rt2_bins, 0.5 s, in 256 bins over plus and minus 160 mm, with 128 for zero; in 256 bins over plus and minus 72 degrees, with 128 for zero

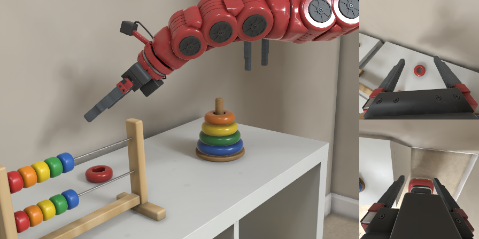R 634 87 148, 0 0 -100, 0 -100 0, 80. L 619 679 153, 70 35 -62, 46 -89 1, 80. Camera -67 1191 384, 65 -70 -30, -74 -67 -4

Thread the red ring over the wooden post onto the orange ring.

0 128 128 128 128 128 128 0 129 131 128 128 128 129 0
